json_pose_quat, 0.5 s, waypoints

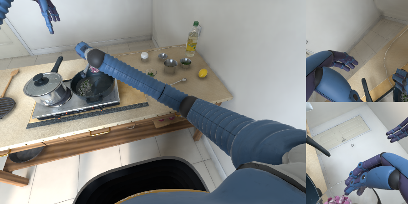R 864 168 1017, 66 9 -74, 59 55 59, 0, tips 16 30 144, 26 45 143, 6 45 141, -10 42 136. L 854 245 1209, 0 0 -100, -100 0 0, 116, tips 15 27 139, 23 -111 142, 6 -111 142, -11 -111 137. Camera 72 -16 1509, 60 -16 -78, -25 -97 0
{"right": {"position": [0.864, 0.168, 1.017], "rotation": [0.296, 0.425, 0.831, 0.204], "gripper": 0.000, "thumb": [0.016, 0.030, 0.144], "index": [0.026, 0.045, 0.143], "middle": [0.006, 0.045, 0.141], "ring": [-0.010, 0.042, 0.136]}, "left": {"position": [0.854, 0.245, 1.209], "rotation": [0.001, 0.707, -0.707, -0.001], "gripper": 0.116, "thumb": [0.015, 0.027, 0.139], "index": [0.023, -0.111, 0.142], "middle": [0.006, -0.111, 0.142], "ring": [-0.011, -0.111, 0.137]}}

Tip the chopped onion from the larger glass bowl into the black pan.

{"right": {"position": [0.846, 0.182, 1.021], "rotation": [0.422, 0.371, 0.810, 0.170], "thumb": [0.019, 0.063, 0.139], "index": [0.018, 0.027, 0.132], "middle": [0.005, 0.036, 0.136], "ring": [-0.010, 0.040, 0.135]}, "left": {"rotation": [0.000, 0.707, -0.707, -0.001]}}
